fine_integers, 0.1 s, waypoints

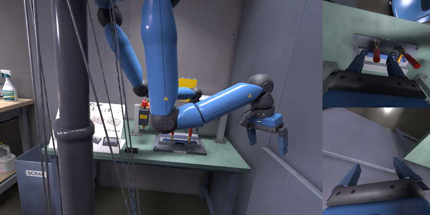R 441 -413 280, 31 -17 -94, 12 98 -14, 94. L 530 43 161, 0 0 -100, -80 60 0, 62. Base. Camera -191 -634 528, 56 79 -25, 82 -56 8
44131,-41305,28025,1372,28042,-2219,9400,53032,4302,16150,14061,-28065,16,6215,0,0,0

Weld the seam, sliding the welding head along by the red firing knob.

44208,-41331,28038,1358,28075,-2202,9400,52578,4539,19145,14091,-28146,-29,6215,35,14,-6
